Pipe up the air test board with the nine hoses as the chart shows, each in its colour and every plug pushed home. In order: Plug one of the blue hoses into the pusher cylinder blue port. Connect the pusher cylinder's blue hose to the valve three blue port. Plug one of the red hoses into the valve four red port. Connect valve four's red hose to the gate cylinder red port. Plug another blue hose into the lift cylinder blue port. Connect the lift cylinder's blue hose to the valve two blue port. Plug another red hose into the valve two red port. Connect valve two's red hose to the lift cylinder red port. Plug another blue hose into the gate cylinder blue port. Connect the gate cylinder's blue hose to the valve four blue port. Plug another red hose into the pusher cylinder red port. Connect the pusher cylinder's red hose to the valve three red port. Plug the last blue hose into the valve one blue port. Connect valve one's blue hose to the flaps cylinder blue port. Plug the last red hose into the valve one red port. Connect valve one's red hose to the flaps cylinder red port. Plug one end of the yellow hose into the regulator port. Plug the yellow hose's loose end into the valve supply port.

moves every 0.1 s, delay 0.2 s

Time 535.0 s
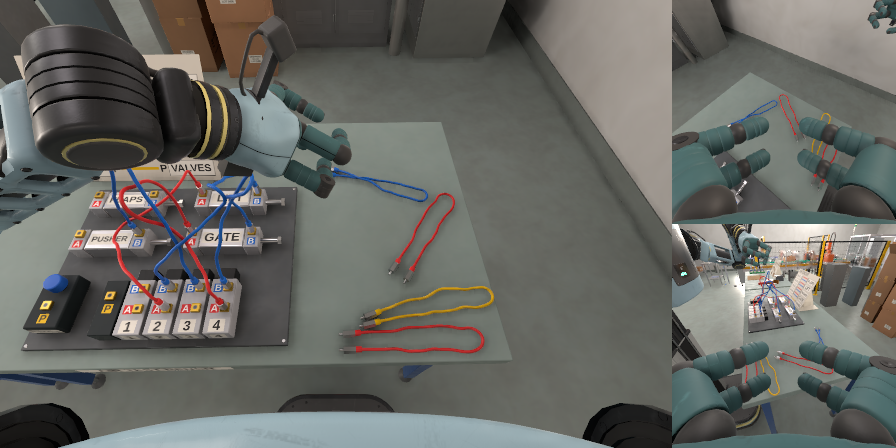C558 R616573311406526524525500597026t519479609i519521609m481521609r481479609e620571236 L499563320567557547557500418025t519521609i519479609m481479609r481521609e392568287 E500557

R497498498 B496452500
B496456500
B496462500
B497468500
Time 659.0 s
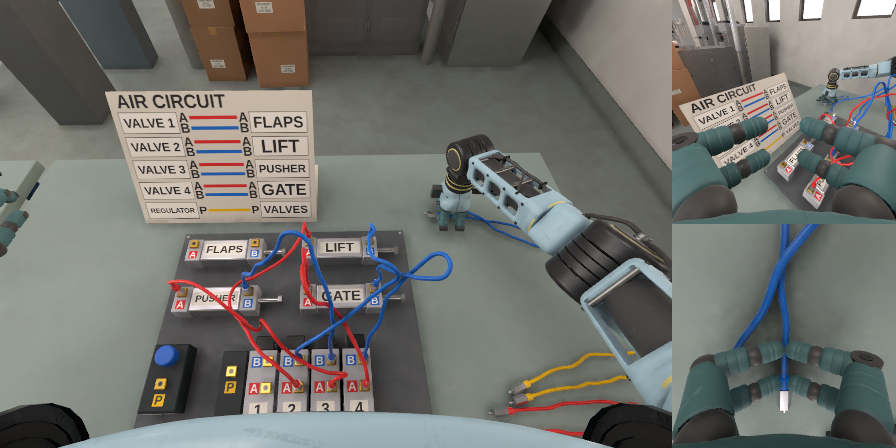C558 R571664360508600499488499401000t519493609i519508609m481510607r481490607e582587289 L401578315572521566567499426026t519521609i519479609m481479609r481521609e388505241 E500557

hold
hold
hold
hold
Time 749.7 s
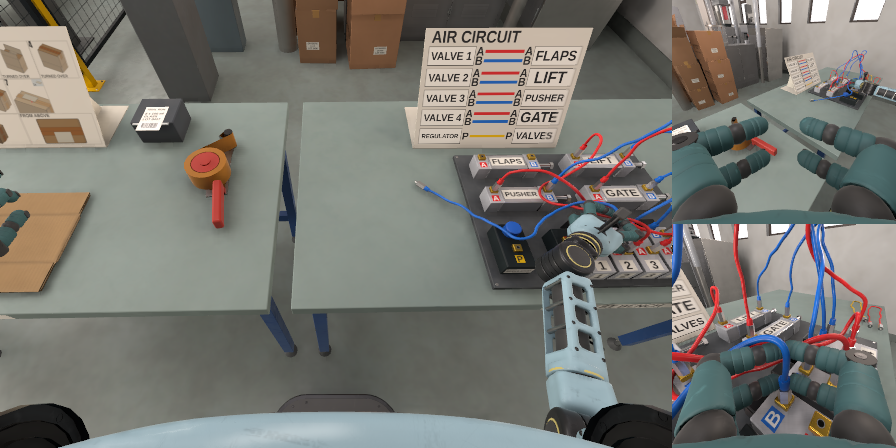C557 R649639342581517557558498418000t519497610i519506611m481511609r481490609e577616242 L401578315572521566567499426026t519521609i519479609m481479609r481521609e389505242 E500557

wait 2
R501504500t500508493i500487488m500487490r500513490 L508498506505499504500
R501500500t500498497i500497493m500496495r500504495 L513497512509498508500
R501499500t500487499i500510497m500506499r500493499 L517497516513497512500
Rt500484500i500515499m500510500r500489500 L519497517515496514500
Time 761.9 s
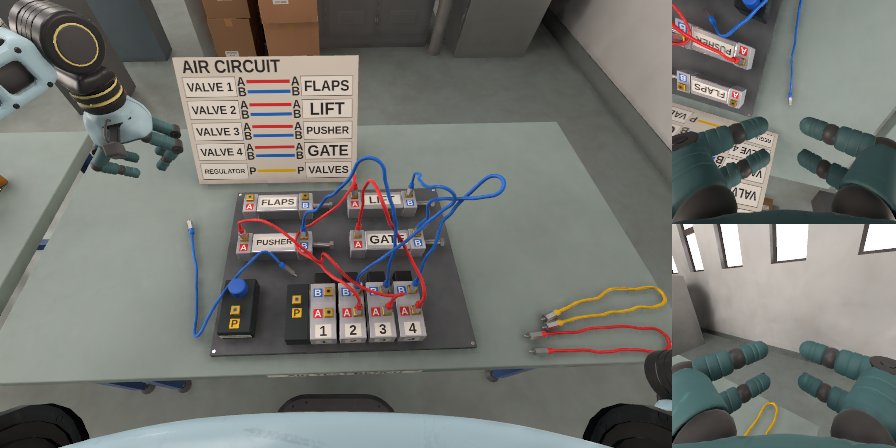C558 R656603287588500547547499412027t518479609i519521609m481521609r481479609e570602195 L421602347500600500406500466026t519521609i519478609m481479609r481521609e386552279 E500557

R500532499e497529502 L500532499e500529500
R500529499e499528501 L500529499e500528500
R500525499e501527500 L501525499e500526500
R501519499e504524498 L501518499e500524501
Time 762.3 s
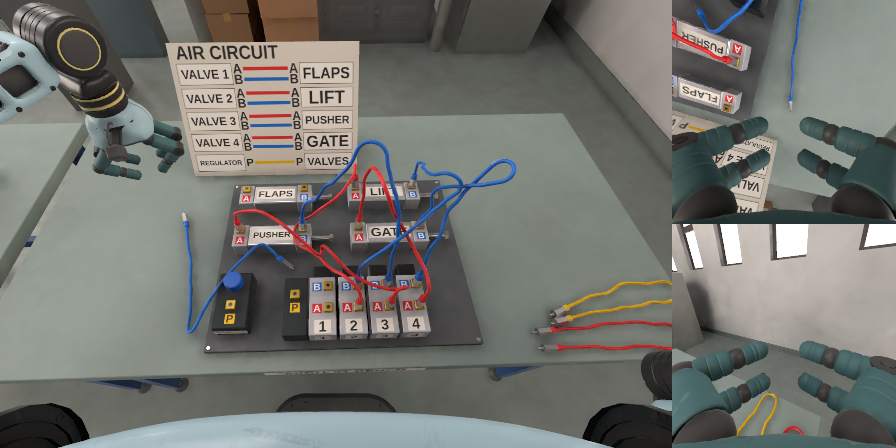C558 R656604287588500547547499412027t518479609i519521609m481521609r481479609e569602195 L421604347500600500406500466026t519521609i519478609m481479609r481521609e386551279 E500557

L501510499
hold
L500500499
hold
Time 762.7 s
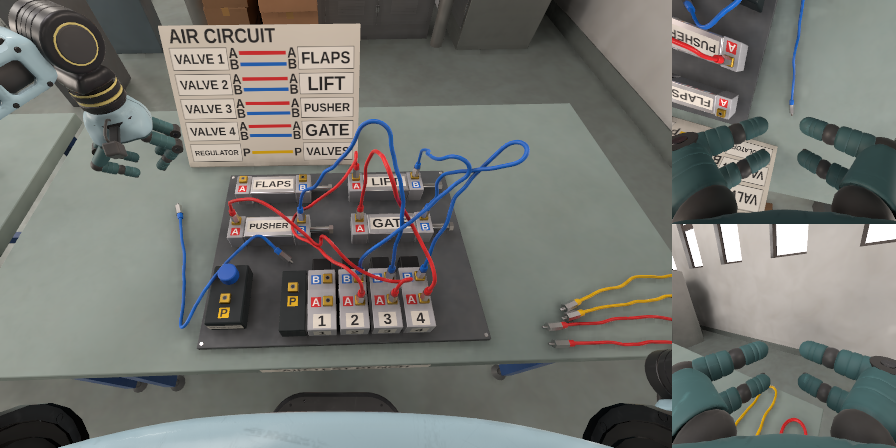C558 R656603287588500547547500412027t518479609i519521609m481521609r481479609e569602195 L421602347500600500406500466026t519521609i519478609m481479609r481521609e386552279 E500557

hold
L495524500498499499500
L489548501496497498500
L485566501494496498500
L485569501494496498500
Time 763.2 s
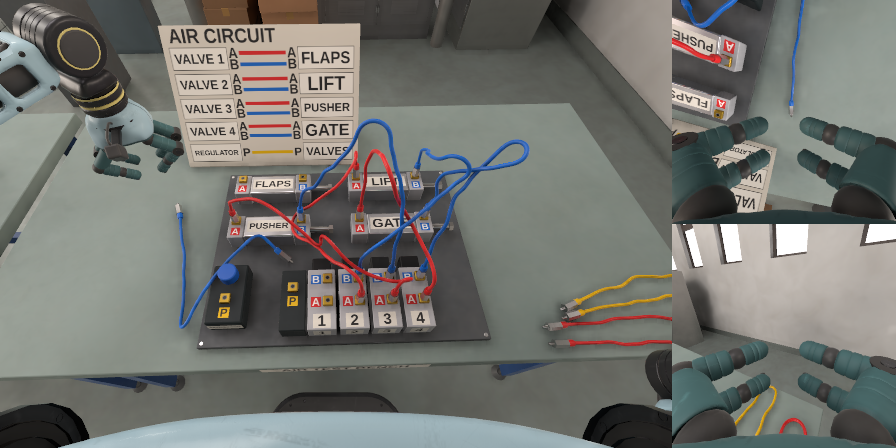C558 R656603287588500547547500412027t518479609i519521609m481521609r481479609e569602195 L420606347501600499406500465026t519521609i519478609m481479609r481521609e386553279 E500557

L490564499496498498500
L496557496
L500548495e505514502
L501541495
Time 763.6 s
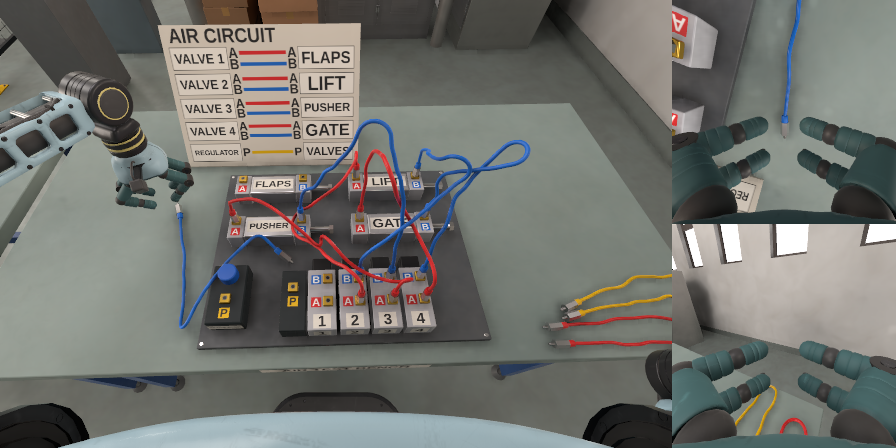C558 R656603287588500547547499412027t518479609i519521609m481521609r481479609e570602194 L416629347503600491408500462026t519521609i519478609m481479609r481521609e388560281 E500557

R500500499 L501532496
L501525497
L501519497
L501515498
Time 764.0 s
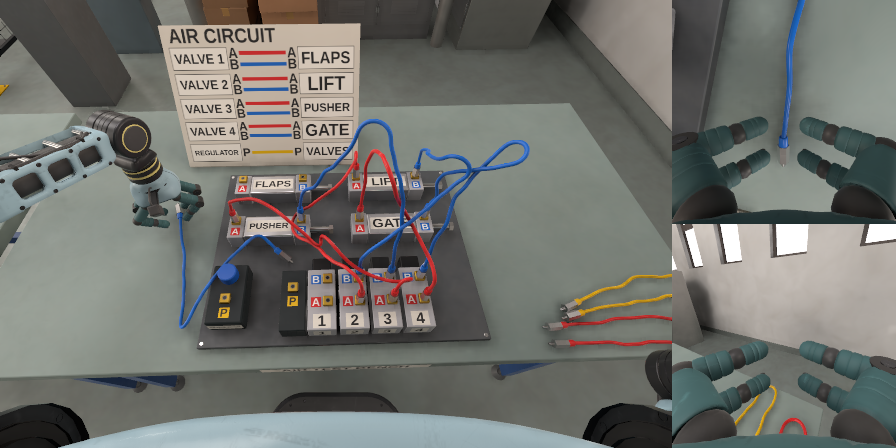C558 R656603287588500547547499412027t518479609i519521609m481521609r481479609e569602195 L416643346503600491408500462026t519521609i519478609m481479609r481521609e390565282 E500557

L500510498
L500507499
L500506499
L500505499
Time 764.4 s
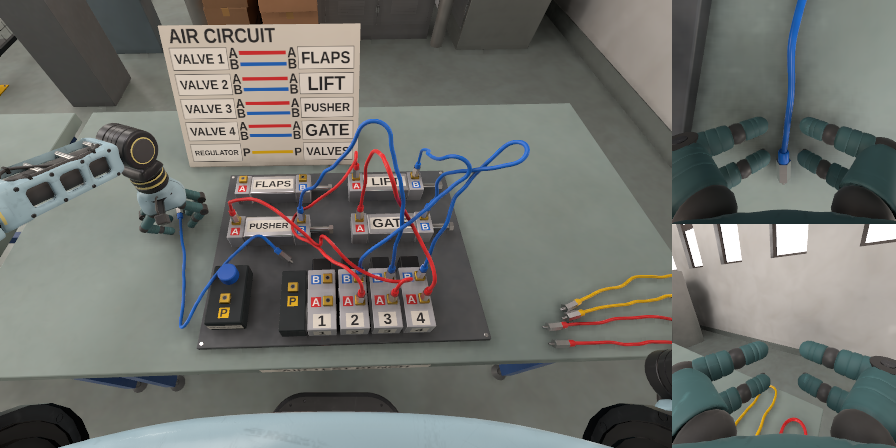C558 R656603287588500547547499412027t518479609i519521609m481521609r481479609e569602195 L416648346504600492408500462026t519521609i519478609m481479609r481521609e391567282 E500557

Lm500500501
L500504499r500500501
hold
Lm500499502r500501502
hold
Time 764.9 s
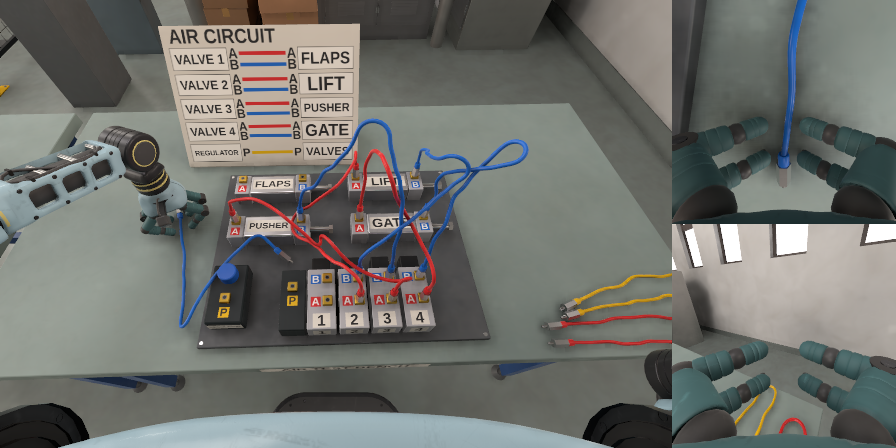C558 R656603287588500547547500412027t518479609i519521609m481521609r481479609e569602195 L416649346503600493408500462026t519521609i519478609m481480608r481521608e391568283 E500557

Lr500501503
L500504499t500495500i500505500m500504502r500496502
L500505499m500504501r500496501
L500506499t500495500i500505500m500504501r500496501
Lt500495500i500505500m500504501r500496501
Lt500495500i500505500m500503502r500497502
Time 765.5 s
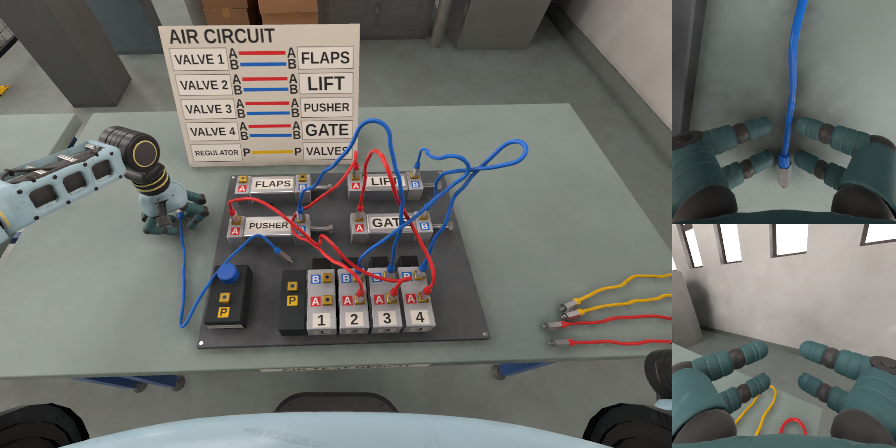C558 R656603287588500547547500412027t518479609i519521609m481521609r481479609e569603195 L416649347503600493408500462018t519517609i519482609m481483608r481517608e391568283 E500557

Lt500495500i500505500m500503502r500497502
Lt500495500i500505500m500503502r500497502
Lt500495500i500505500m500498503r500500503
Lt500495500i500505500m500497502r500503502
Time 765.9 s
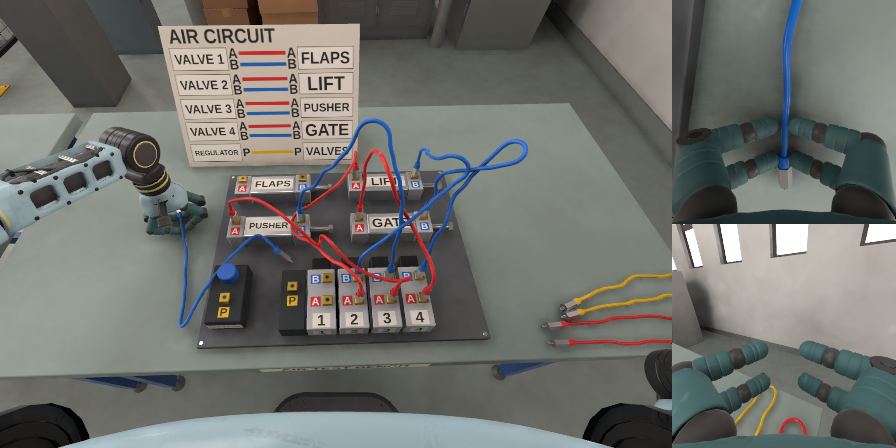C558 R656603287588500547547500412027t518479609i519521609m481521609r481479609e569602195 L416649347503600493408500462007t519511609i519488609m481487607r481513607e391568283 E500557

Lt500494499i500505499
Lt500497497i500504497m500502500r500499500
Lt500494495i500509493m500507497r500493497
Lt500491492i500514489m500512493r500488493
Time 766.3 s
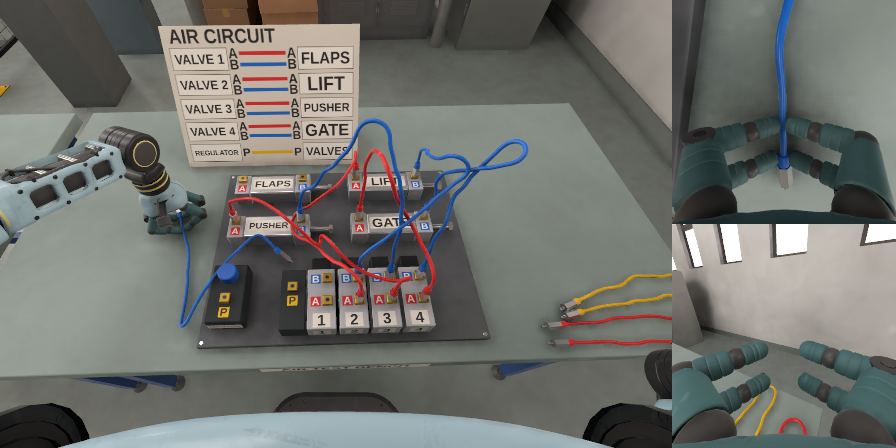C558 R656603287588500547547500412027t518479609i519521609m481521609r481479609e569603195 L416649346503600493408500462003t519508610i519489610m481487607r481513607e391568283 E500557

Lt500490492i500515488m500512493r500488493
hold
Li500514489
hold
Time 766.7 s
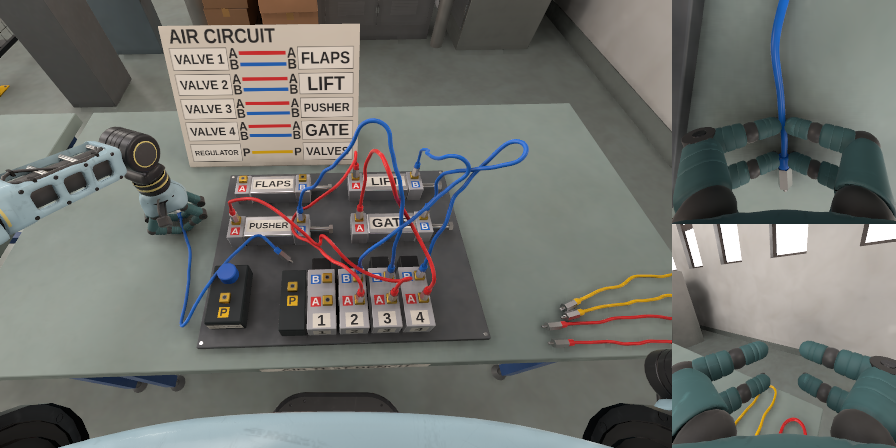C558 R656603287588500547547500412027t518479609i519521609m481521609r481479609e569602195 L416649346503600493408500462002t519508609i519490609m481489606r481511606e391568283 E500557

Lt500491493
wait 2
L500498499
L500492499
L500483499
L500476499
L500480498
hold
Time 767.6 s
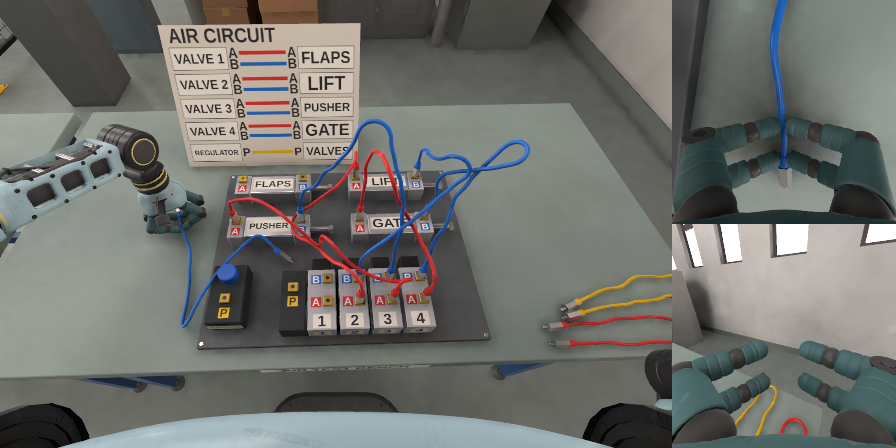C558 R656603287588500547547499412027t518479609i519521609m481521609r481479609e570602194 L416647346503600492408500462002t519508609i519490609m481489607r481511607e391567282 E500557

hold
hold
hold
hold
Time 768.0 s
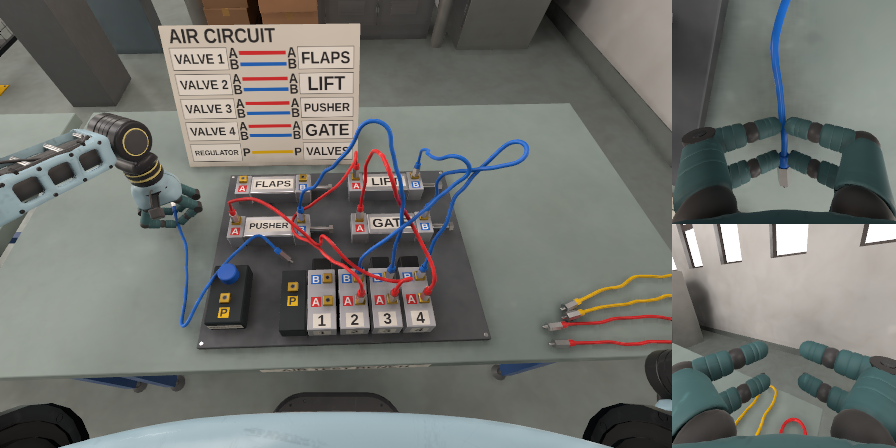C558 R656603287588500547547499412027t518479609i519521609m481521609r481479609e569602195 L416642346503600492408500462002t519508609i519490609m481489607r481511607e390565281 E500557

L499484498500498499500
L497468496499495497500
L495449493498486491500
L494439491497477485500e482479481
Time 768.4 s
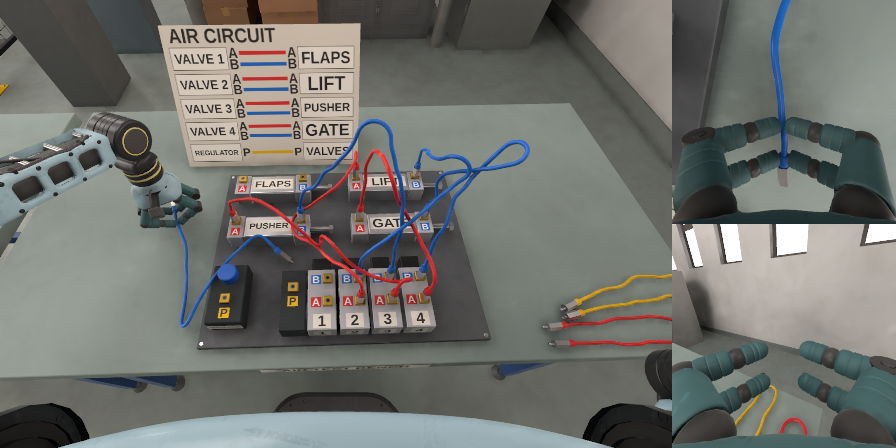C558 R656603287588500547547499412027t518479609i519521609m481521609r481479609e569602195 L416641346504600492408500461002t519508609i519490609m481489607r481511607e389565281 E500557

L491433489496471480500
L488431487495469479500
L485432485495470479500
L484432484494470479500
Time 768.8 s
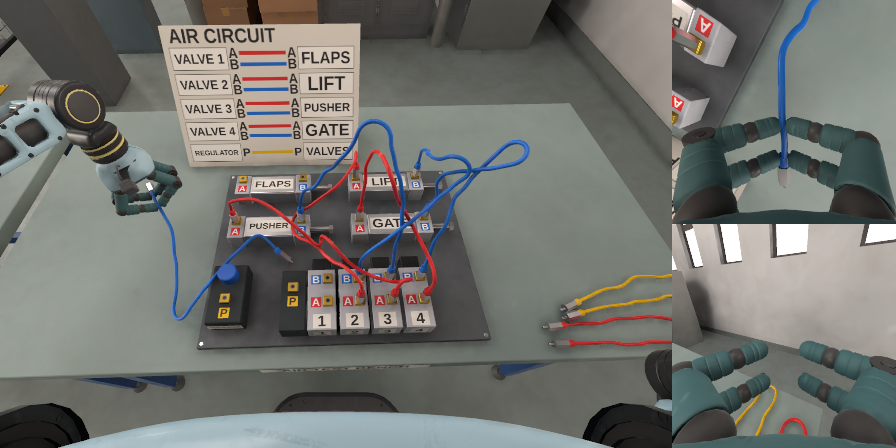C558 R656603287588500547547499412027t518479609i519521609m481521609r481479609e569602195 L414622343520598492420511441002t519508609i519490609m481489607r481511607e383559274 E500557

L483433482493471479500
L482433481492471479500
L481433480492472480500
L481434479491473481500
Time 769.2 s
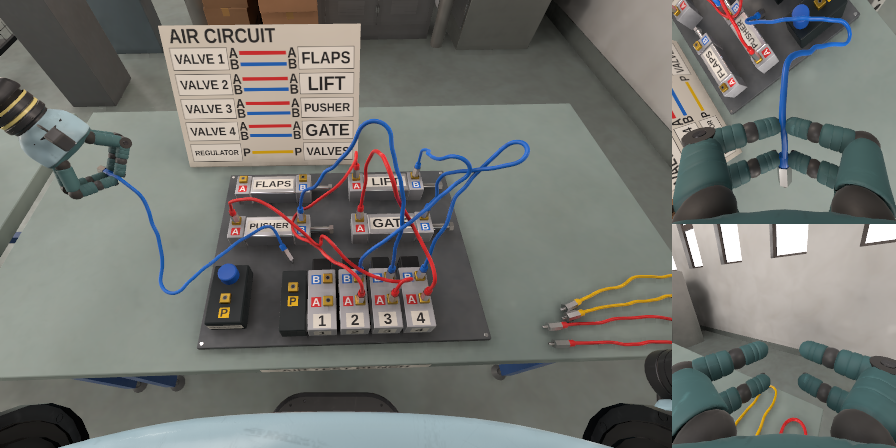C558 R656603287588500547547499412027t518479609i519521609m481521609r481479609e570602195 L409599339544590498450523416002t519508609i519490609m481489607r481511607e377553264 E500557

L481433478490474482500
L482433480490474482500
L482433486492473483500
L482433493495472482500
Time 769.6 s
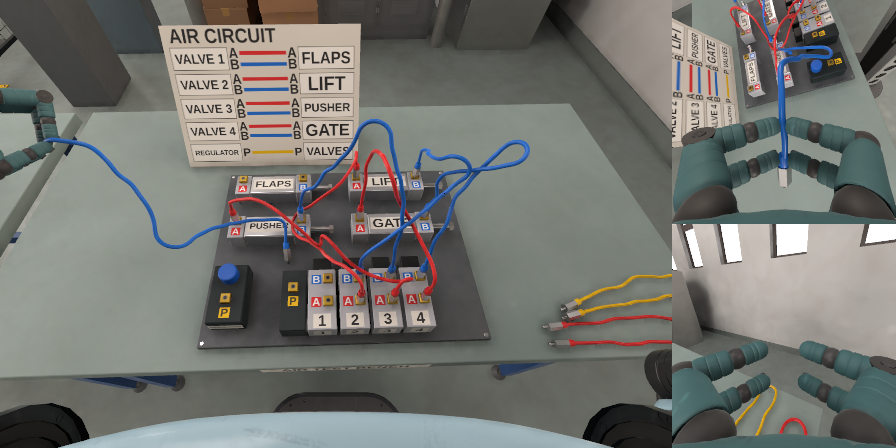C558 R656603287588500547547499412027t518479609i519521609m481521609r481479609e570602195 L403576332562578508485521403002t519508609i519490609m481489607r481510607e374549254 E500557

L484435506499471480500
L487439519503469478500
L493449536507468474500
L497460548510467470500
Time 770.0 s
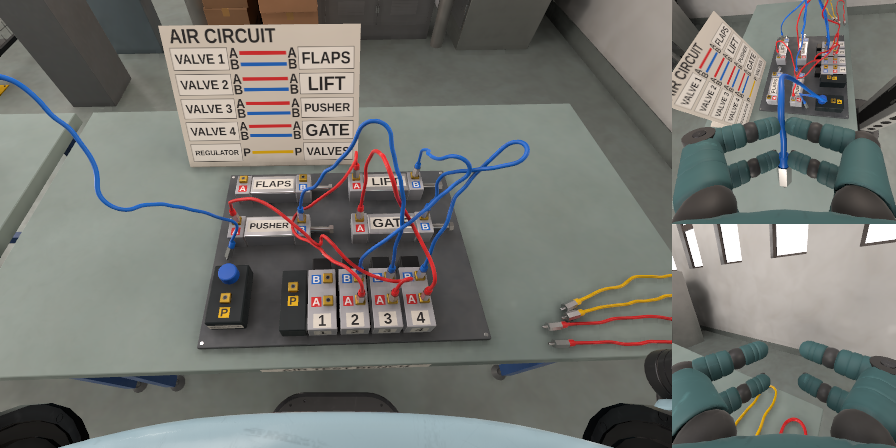C558 R656603287588500547547499412027t518479609i519521609m481521609r481479609e570602195 L397553330571565525521514403002t519508609i519490609m481489607r481510607e373546248 E500557

L500471553511469468500
L501480550510473470500
L501489534507481479500
L501495517
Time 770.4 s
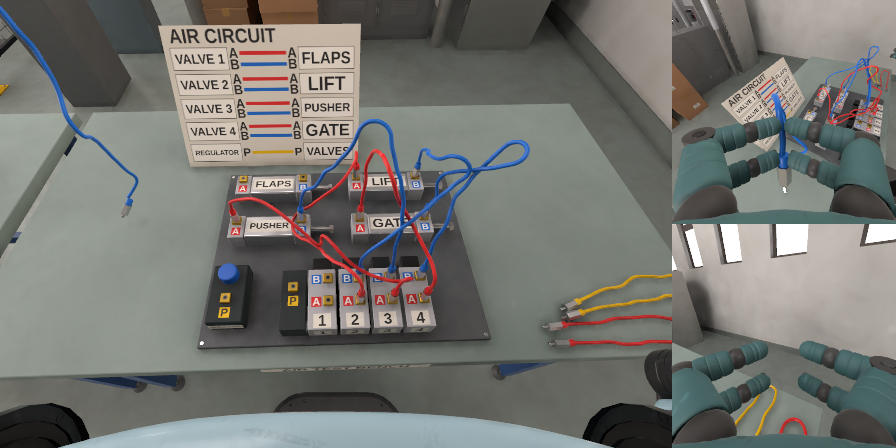C558 R656603287588500547547499412027t518479609i519521609m481521609r481479609e570602195 L395538346573538556558508419001t519508609i519490609m481489607r481510607e373546246 E500557

hold
hold
L500499499501499499500
hold
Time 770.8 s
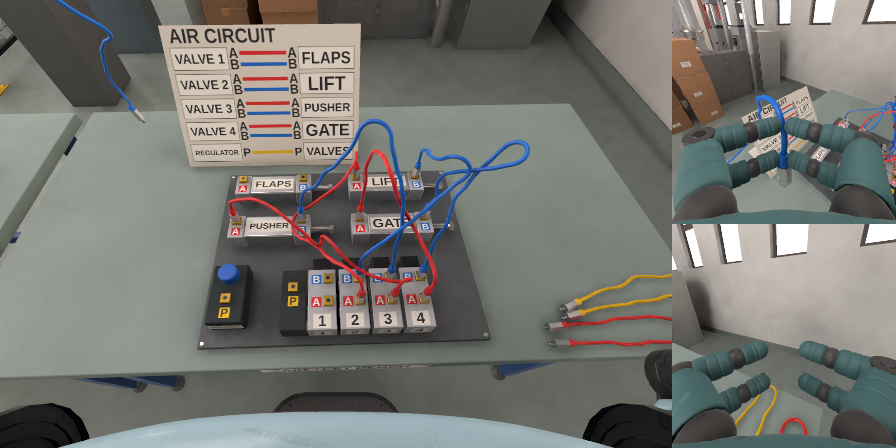C558 R656603287588500547547499412027t518479609i519521609m481521609r481479609e570602195 L396535355568522569571500430001t519508609i519490609m481489607r481510607e373547245 E500557

hold
hold
hold
L502499499
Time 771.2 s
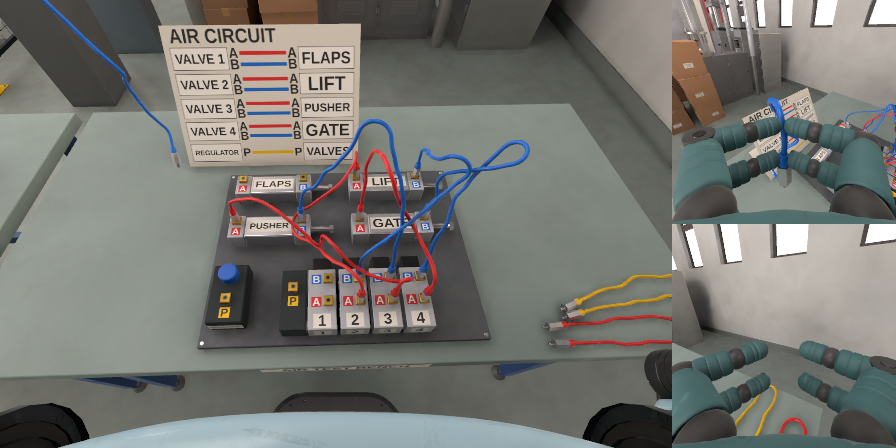C558 R656603287588500547547499412027t518479609i519521609m481521609r481479609e570602195 L395535355568521570572500430001t519508609i519490609m481489607r481510607e373547245 E500557

L503498500
L503498500
L503498499
hold
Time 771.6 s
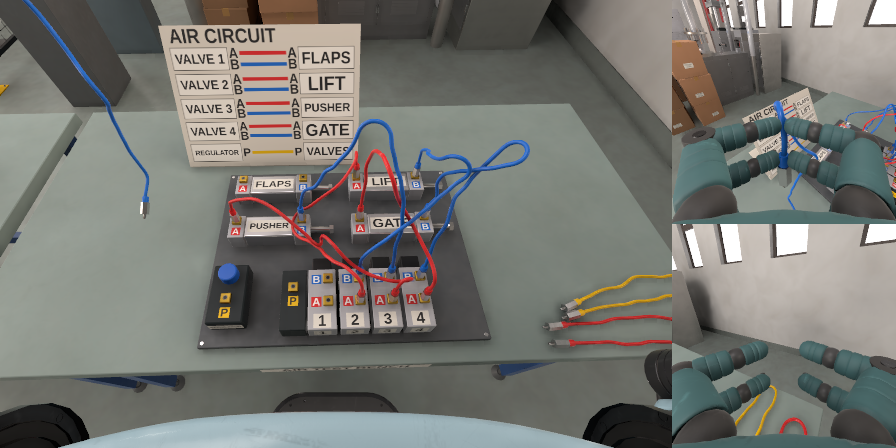C558 R656603287588500547547499412027t518479609i519521609m481521609r481479609e570602195 L396535355568521570572500430001t519508609i519490609m481489607r481510607e373547245 E500557

hold
L501499499
hold
hold
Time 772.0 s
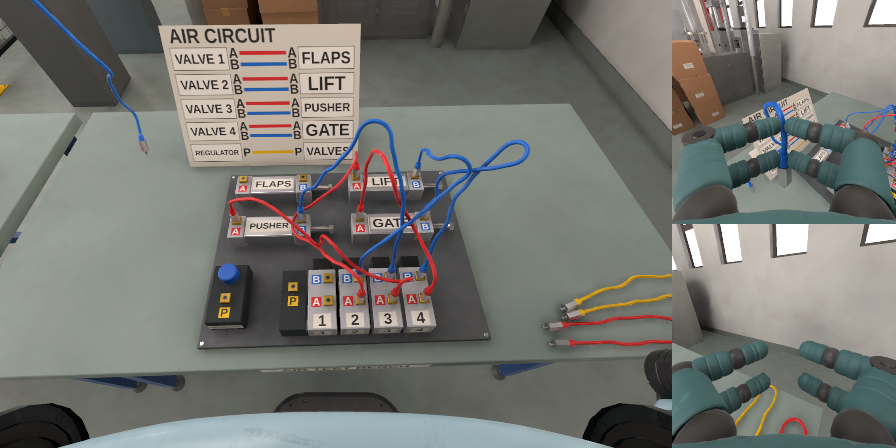C558 R656603287588500547547499412027t518479609i519521609m481521609r481479609e570602195 L396534355568521570572500430001t519508609i519490609m481489607r481510607e373547245 E500557

hold
hold
hold
hold
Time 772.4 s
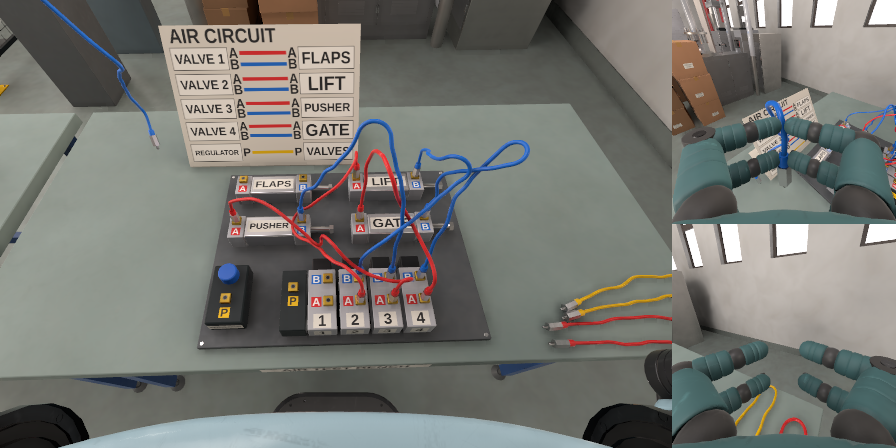C558 R656603287588500547547499412027t518479609i519521609m481521609r481479609e570602195 L396534355568521570572500430001t519508609i519490609m481489607r481510607e373547245 E500557

hold
hold
hold
hold
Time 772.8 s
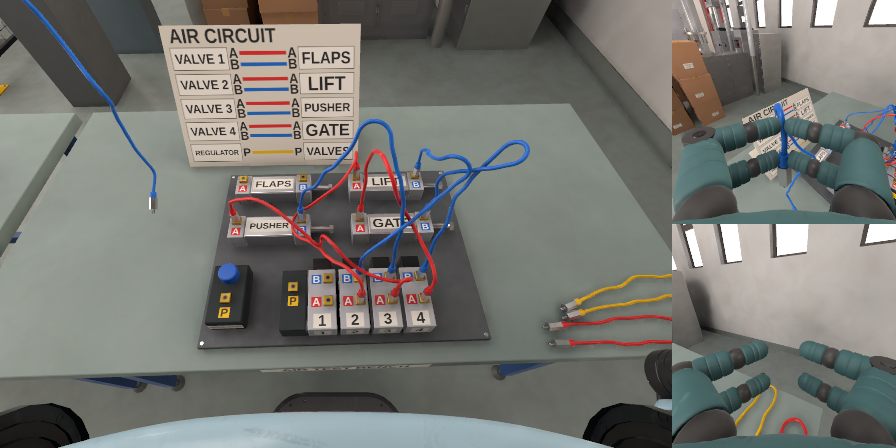C558 R656603287588500547547499412027t518479609i519521609m481521609r481479609e570602195 L396534355568521570572500430001t519508609i519490609m481489607r481510607e373547245 E500557

hold
hold
hold
hold
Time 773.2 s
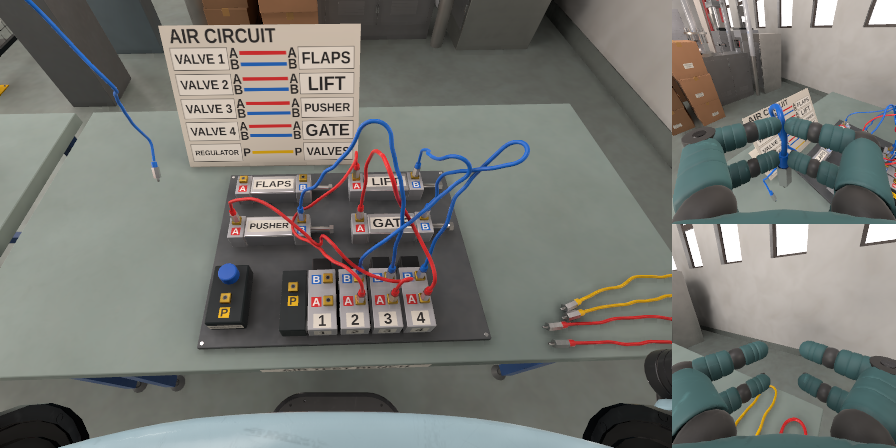C558 R656603287588500547547499412027t518479609i519521609m481521609r481479609e570602195 L396534355568521570572500430001t519508609i519490609m481489607r481510607e373547245 E500557

hold
hold
hold
hold
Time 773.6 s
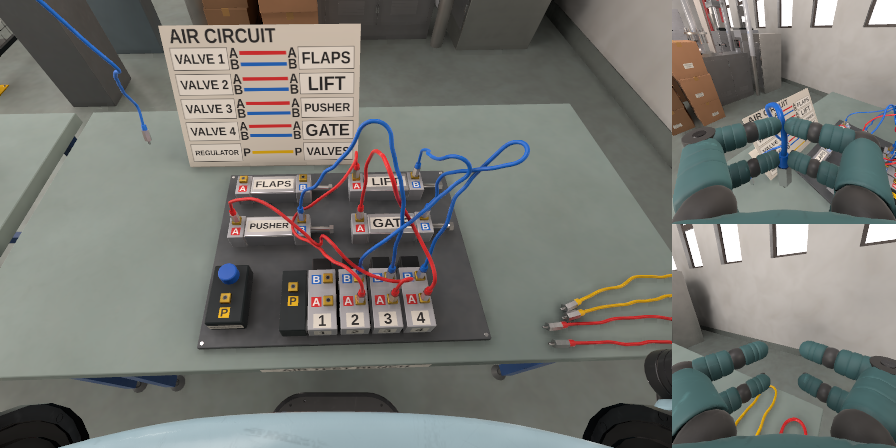C558 R656603287588500547547499412027t518479609i519521609m481521609r481479609e570602195 L396534355568521570572500430001t519508609i519490609m481489607r481510607e373547245 E500557

hold
hold
hold
hold
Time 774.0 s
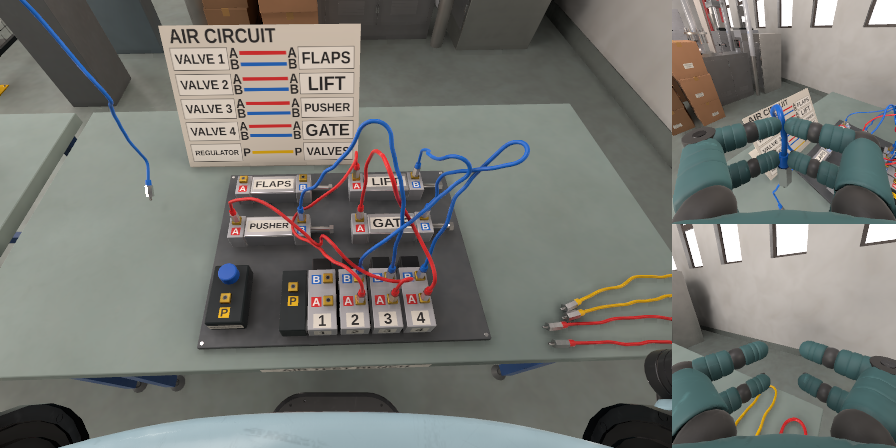C558 R656603287588500547547499412027t518479609i519521609m481521609r481479609e570602195 L396534355568521570572500430001t519508609i519490609m481489607r481510607e373547245 E500557

hold
hold
hold
hold
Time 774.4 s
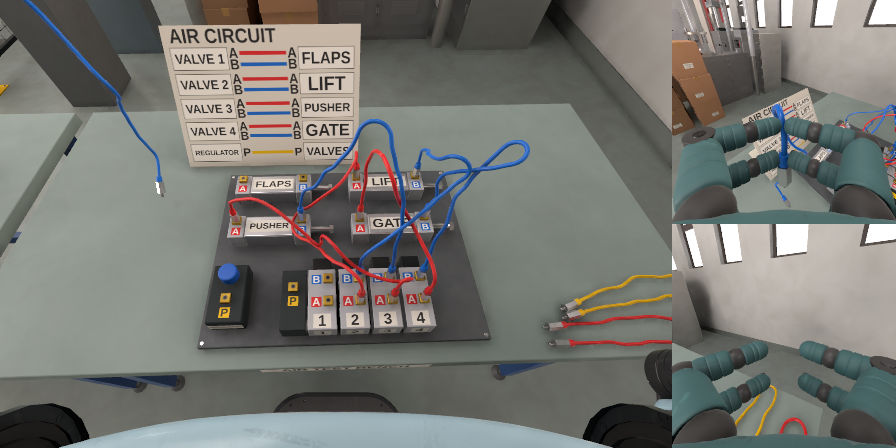C558 R656603287588500547547499412027t518479609i519521609m481521609r481479609e570602195 L396534355568521570572500430001t519508609i519490609m481489607r481510607e373547245 E500557

hold
hold
hold
hold
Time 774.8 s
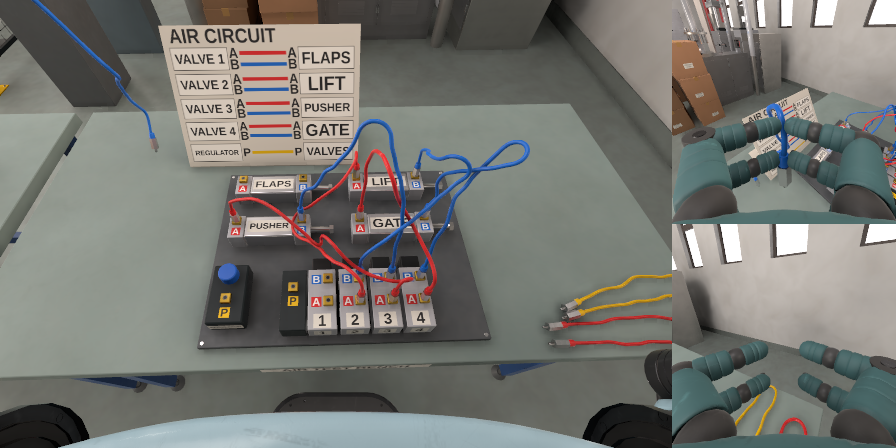C558 R656603287588500547547499412027t518479609i519521609m481521609r481479609e570602195 L396534355568521570572500430001t519508609i519490609m481489607r481510607e373547245 E500557

hold
hold
hold
hold
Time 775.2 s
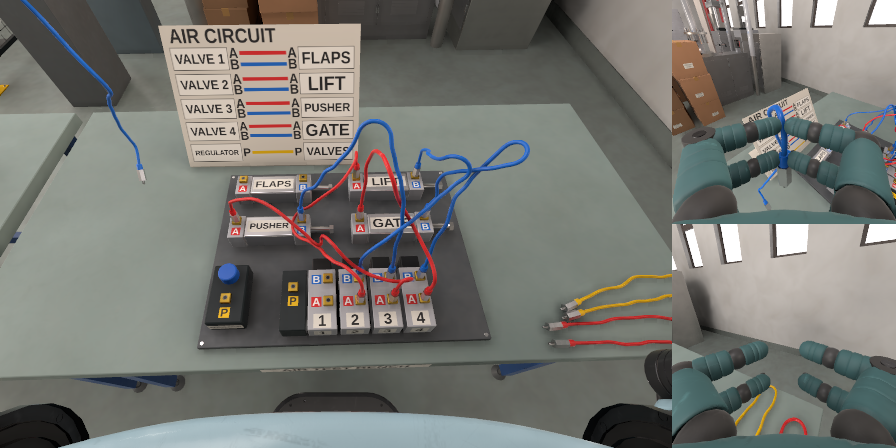C558 R656603287588500547547499412027t518479609i519521609m481521609r481479609e570602195 L396534355568521570572500430001t519508609i519490609m481489607r481510607e373547245 E500557

hold
hold
hold
hold
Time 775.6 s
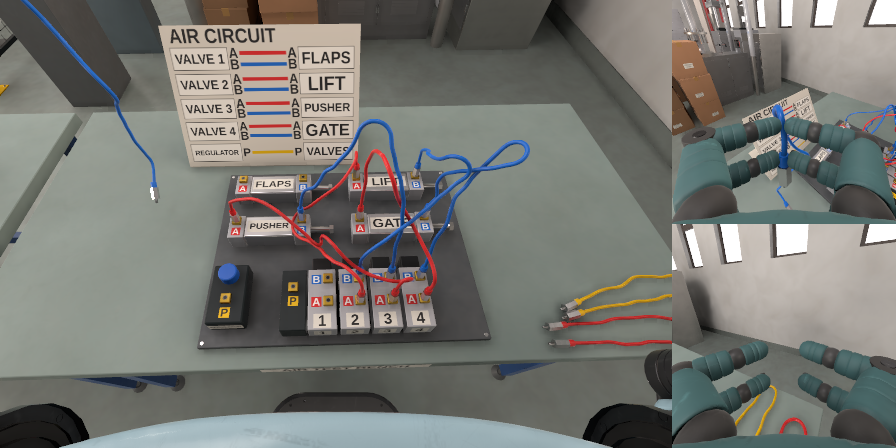C558 R656603287588500547547499412027t518479609i519521609m481521609r481479609e570602195 L396534355568521570572500430001t519508609i519490609m481489607r481510607e373547245 E500557

hold
hold
hold
hold
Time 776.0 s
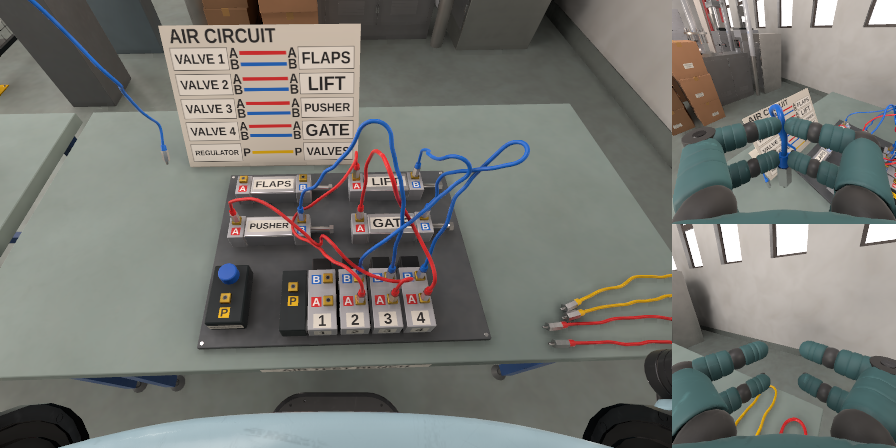C558 R656603287588500547547499412027t518479609i519521609m481521609r481479609e570602195 L396534355568521570572500430001t519508609i519490609m481489607r481510607e373547245 E500557

hold
hold
hold
hold
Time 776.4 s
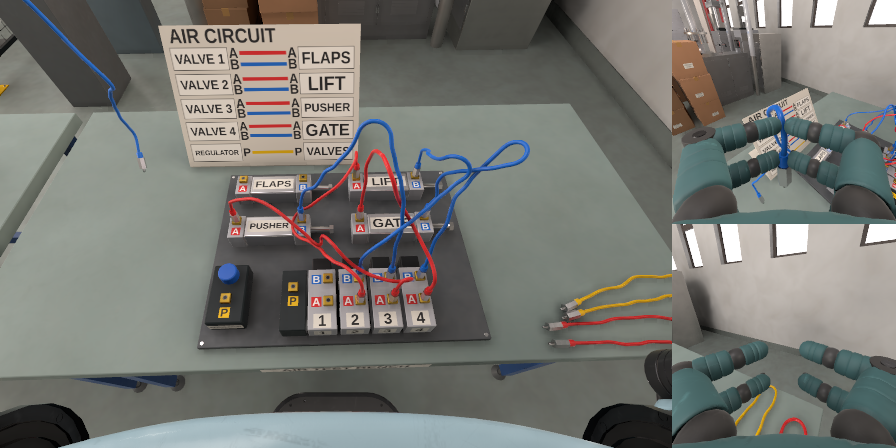C558 R656603287588500547547499412027t518479609i519521609m481521609r481479609e570602195 L396534355568521570572500430001t519508609i519490609m481489607r481510607e373547245 E500557

hold
hold
hold
hold
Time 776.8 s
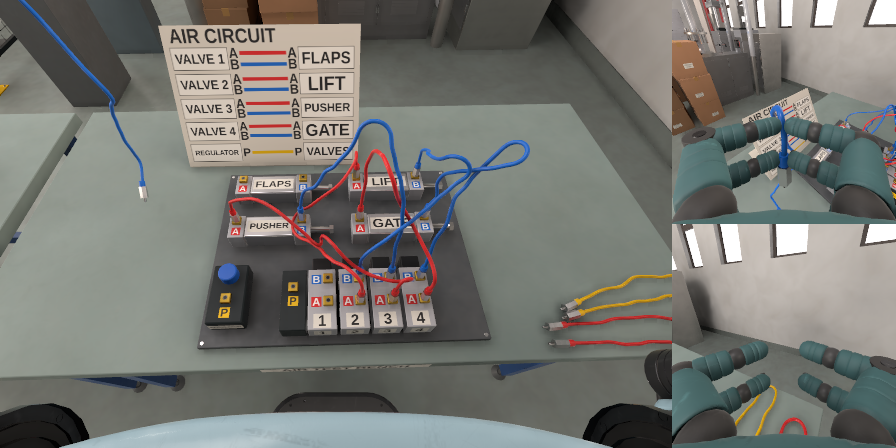C558 R656603287588500547547499412027t518479609i519521609m481521609r481479609e570602195 L396534355568521570572500430001t519508609i519490609m481489607r481510607e373547245 E500557

hold
hold
hold
hold
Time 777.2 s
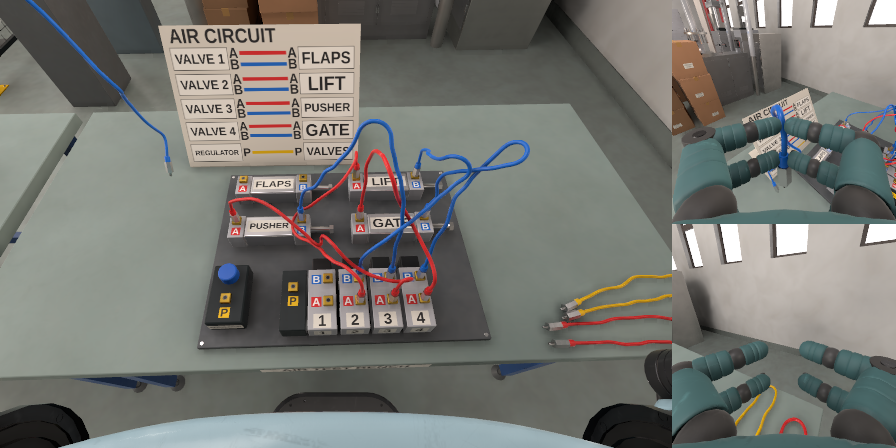C558 R656603287588500547547499412027t518479609i519521609m481521609r481479609e570602195 L396534355568521570572500430001t519508609i519490609m481489607r481510607e373547245 E500557

hold
hold
hold
hold
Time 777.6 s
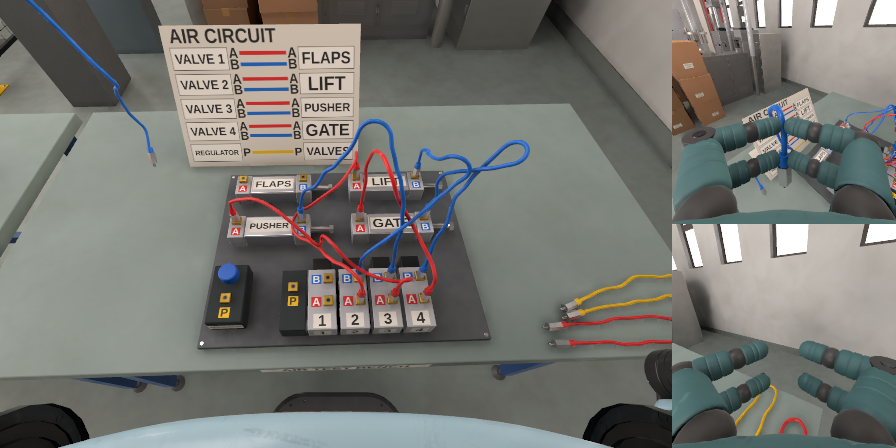C558 R656603287588500547547499412027t518479609i519521609m481521609r481479609e570602195 L396534355568521570572500430001t519508609i519490609m481489607r481510607e373547245 E500557

hold
hold
hold
hold
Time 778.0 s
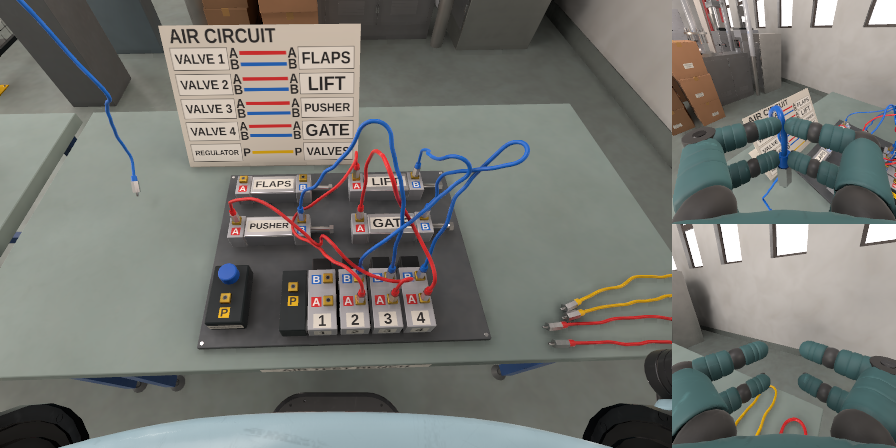C558 R656603287588500547547499412027t518479609i519521609m481521609r481479609e570602195 L396534355568521570572500430001t519508609i519490609m481489607r481510607e373547245 E500557

hold
hold
hold
hold
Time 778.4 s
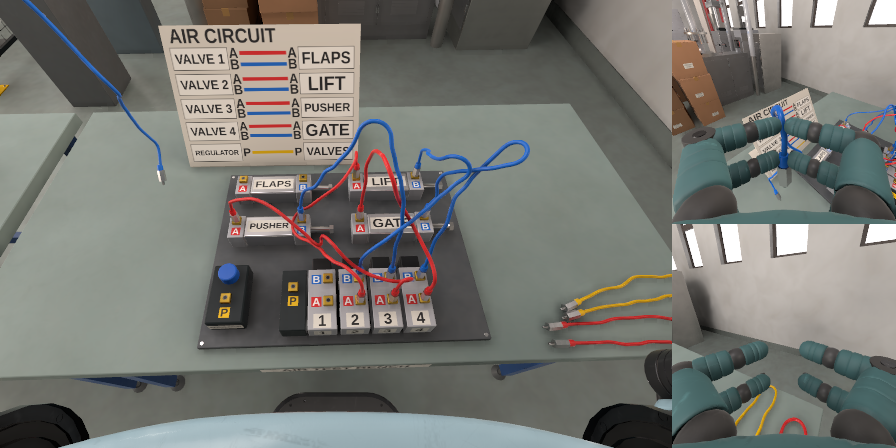C558 R656603287588500547547499412027t518479609i519521609m481521609r481479609e570602195 L396534355568521570572500430001t519508609i519490609m481489607r481510607e373547245 E500557

hold
hold
hold
hold
